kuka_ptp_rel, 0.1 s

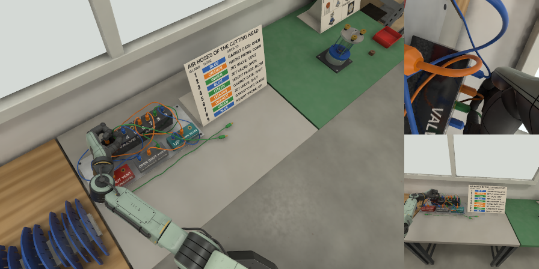R joints -26 48 43 -71 -46 0, 903 183 125, 52 -79 -32, 84 53 6, 0, tips 21 45 128, 25 66 130, 8 52 83, -13 49 73. Torso joints 614. Base. Camera 384 187 948, 36 -30 -88, -52 -85 7

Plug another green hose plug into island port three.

PTP_REL {A1 -0.11, A2 -0.30, A3 1.41, A4 0.87, A5 -0.47, A6 -1.29}
SET_thumb({thumb_x 0.0, thumb_y -0.9, thumb_z 1.1})
SET_middle({middle_x 0.0, middle_y 0.0, middle_z -1.2})
